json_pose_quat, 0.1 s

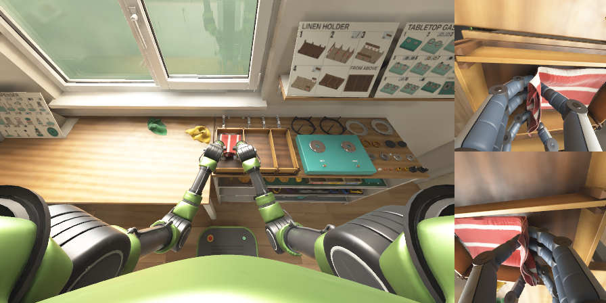R 568 -60 833, 16 15 -97, -99 5 -16, 1, tips 0 -17 145, 12 2 148, -12 1 147. L 567 27 834, 15 -16 -98, 99 0 16, 0, tips 0 16 145, 12 -1 147, -12 -1 147. Base. Head 0 58. Camera 102 0 1640, 53 0 -85, 0 -100 0
{"right": {"position": [0.568, -0.060, 0.833], "rotation": [0.112, -0.689, 0.717, -0.003], "gripper": 0.001, "thumb": [0.000, -0.017, 0.145], "index": [0.012, 0.002, 0.148], "middle": [-0.012, 0.001, 0.147]}, "left": {"position": [0.567, 0.027, 0.834], "rotation": [0.112, 0.707, 0.698, -0.001], "gripper": 0.000, "thumb": [0.000, 0.016, 0.145], "index": [0.012, -0.001, 0.147], "middle": [-0.012, -0.001, 0.147]}, "base": [0.000, 0.000, 0.000], "head": [-0.001, 1.013]}

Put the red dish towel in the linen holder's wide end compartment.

{"right": {"position": [0.563, -0.060, 0.829], "rotation": [0.104, -0.690, 0.716, 0.005], "gripper": 0.000, "thumb": [0.000, 0.013, 0.129], "index": [0.012, -0.023, 0.132], "middle": [-0.012, -0.023, 0.132]}, "left": {"position": [0.562, 0.028, 0.830], "rotation": [0.101, 0.709, 0.698, -0.006], "thumb": [0.000, -0.014, 0.129], "index": [0.012, 0.023, 0.132], "middle": [-0.012, 0.023, 0.132]}}
